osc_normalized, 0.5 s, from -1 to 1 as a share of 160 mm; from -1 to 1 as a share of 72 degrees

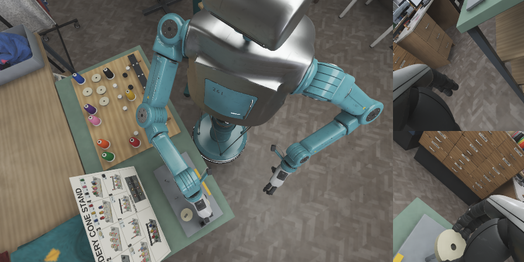R 526 74 106, 0 0 -100, 66 75 0, 47, tips 15 15 125, 22 77 126, 4 78 125. L 294 325 -14, 0 0 -100, -100 0 0, 96, tips 15 12 123, 21 -106 124, 4 -106 125. Base. Camera 477 44 928, -27 -15 -95, -41 91 -3

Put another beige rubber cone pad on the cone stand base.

[-0.004, 0.001, -0.424, 0.000, 0.000, 0.000, 0.33, 0.000, 0.000, 0.000, 0.000, 0.000, 0.000, 0.000, 0.000, 0.000, 0.000, 0.000, 0.000, 0.000, 0.000, 0.000, -1.00, 0.000, 0.000, 0.000, 0.000, 0.000, 0.000, 0.000, 0.000, 0.000, 0.000, 0.000, 0.000]
